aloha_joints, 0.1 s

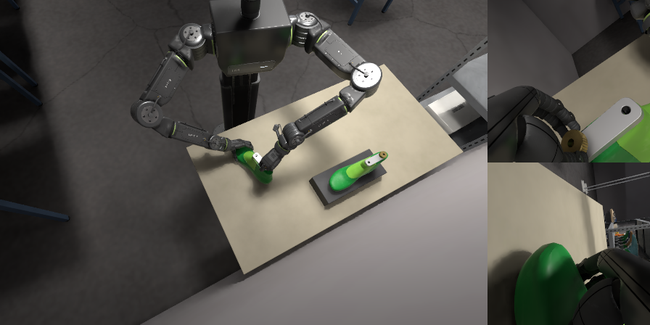R joints 75 45 -130 111 -8 5 13, 357 -68 31, 44 37 -82, -56 83 7, 81, tips 11 -8 104, 17 89 104, 3 87 105, -11 83 102, -23 82 89. L joints 96 30 -120 107 66 -28 31, 480 7 159, 0 0 -100, -50 87 0, 21, tips 13 -22 104, 20 -55 105, 5 -57 105, -8 -34 52, -17 -33 47. Torso joints 847. Base. Camera 811 -183 1099, -35 10 -93, 18 98 3
[1.676, 0.522, -2.097, 1.861, 1.157, -0.488, 0.544, 0.26, 0.013, -0.022, 0.104, 0.020, -0.055, 0.105, 0.005, -0.057, 0.105, -0.008, -0.034, 0.052, -0.017, -0.033, 0.047, 1.305, 0.790, -2.264, 1.929, -0.148, 0.093, 0.231, 1.00, 0.011, -0.008, 0.104, 0.017, 0.089, 0.104, 0.003, 0.087, 0.105, -0.011, 0.083, 0.102, -0.023, 0.082, 0.089, 0.847, 0.000, 0.000, 0.000]

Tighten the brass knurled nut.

[1.712, 0.503, -2.143, 1.824, 1.363, -0.417, 0.293, 0.08, 0.017, -0.054, 0.090, 0.018, -0.037, 0.098, 0.004, -0.039, 0.097, -0.009, -0.034, 0.051, -0.018, -0.033, 0.045, 1.299, 0.788, -2.261, 1.924, -0.148, 0.093, 0.230, 0.88, 0.013, -0.001, 0.106, 0.018, 0.084, 0.105, 0.003, 0.084, 0.106, -0.011, 0.082, 0.102, -0.023, 0.082, 0.089, 0.847, 0.000, 0.000, 0.000]
